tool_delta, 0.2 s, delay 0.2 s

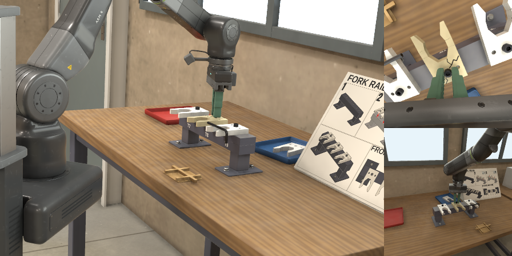R 93 399 1726, -1 100 -1, -18 0 98, 12. Base. Camera 529, 2 25 97, 100 -6 0

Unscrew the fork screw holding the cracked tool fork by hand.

R500501499500500457488 B500500500
